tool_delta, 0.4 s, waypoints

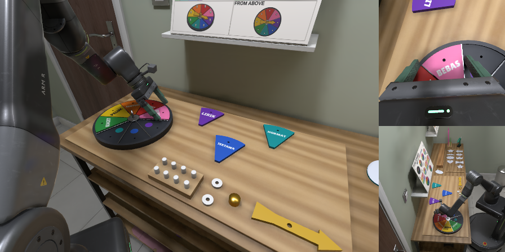R -130 394 634, 52 85 -6, -15 2 -99, 104. Base. Camera 444, -3 61 79, 100 5 0

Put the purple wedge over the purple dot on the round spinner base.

R519498490502499495500 B500500500
